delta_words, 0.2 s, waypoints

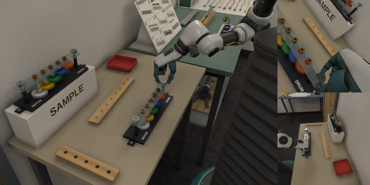R 99 519 787, 0 100 0, -100 0 2, 13, tips 14 26 125, 15 65 126, 7 44 71, -9 41 63, -21 41 57. Base. Camera 608, 0 59 81, 100 0 0

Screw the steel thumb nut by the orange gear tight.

R up 1 tipaway 0 open 4t495498500i505502500m500500500r500500500l500500499 B500500501
